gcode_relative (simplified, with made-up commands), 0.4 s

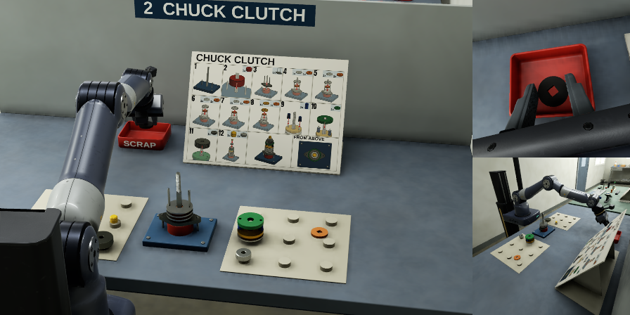R 867 -15 73, 64 4 -77, 6 -100 0, 38. Base. Camera -1091 -385 1012, 88 5 -47, 6 -100 0

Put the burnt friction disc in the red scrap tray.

G91 G1 X19.7 Y7.6 Z-6.4 A0.0 B0.0 C-3.1 S27.7
